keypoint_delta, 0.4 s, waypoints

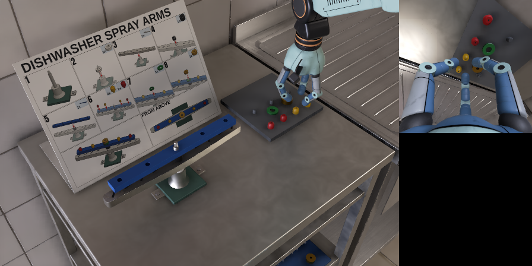R 233 707 855, 0 100 0, -57 0 82, 30, tips 0 -23 146, 20 11 146, -20 11 146. Camera 775, -1 70 72, 100 2 0

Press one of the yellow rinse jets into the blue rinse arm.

R500525500503500496498500504t500500500i500500500m500500500
